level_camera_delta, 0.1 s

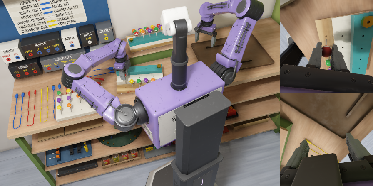R 298 988 1313, 0 100 0, 80 0 -60, 94. L -188 1035 1114, 0 100 0, 34 0 94, 24. Base. Camera 1159, -7 73 68, 100 9 0

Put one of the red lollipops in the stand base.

R500500500500500500501 L501512500501500499494 B500500500
